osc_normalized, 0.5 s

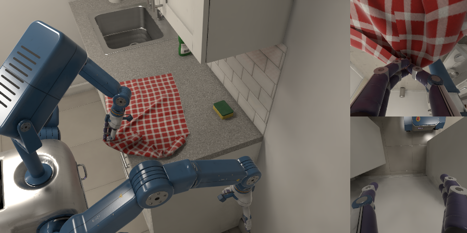R 659 -225 1014, 0 0 -100, 0 100 0, 126, tips 0 -75 146, 12 74 147, -12 74 147. L 322 332 957, -41 0 -91, 0 -100 0, 0, tips 0 5 147, 12 -6 147, -12 -5 148. Camera 253 -686 2095, 25 65 -72, 93 -38 -2

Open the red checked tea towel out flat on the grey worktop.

[0.000, 0.000, 0.000, 0.000, 0.000, 0.000, -1.00, 0.000, 0.000, 0.000, 0.000, 0.000, 0.000, 0.000, 0.000, 0.000, 0.013, 0.002, -0.056, 0.000, 0.000, 0.000, 0.65, 0.000, 0.260, 0.070, 0.000, -0.230, 0.043, 0.000, -0.253, 0.046]
